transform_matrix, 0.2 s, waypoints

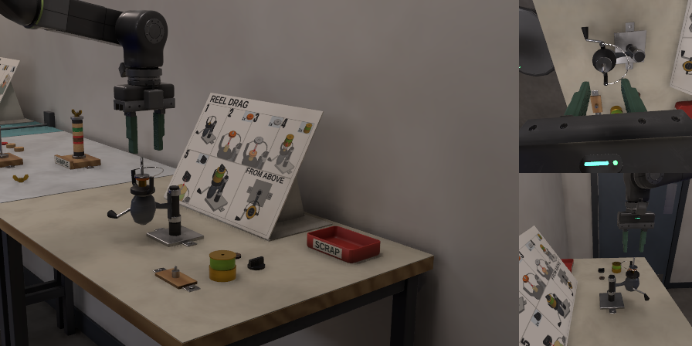R 626 213 212, 0 0 -100, 95 31 0, 45. Camera 364 -1087 469, 35 91 -23, 93 -36 1
matrix: -0.314 0.949 -0.002 0.626 0.949 0.314 -0.002 0.213 -0.002 -0.003 -1.000 0.212; gripper: 0.045

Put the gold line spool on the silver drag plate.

matrix: -0.314 0.950 -0.002 0.640 0.950 0.314 -0.003 0.182 -0.002 -0.003 -1.000 0.223; gripper: 0.048
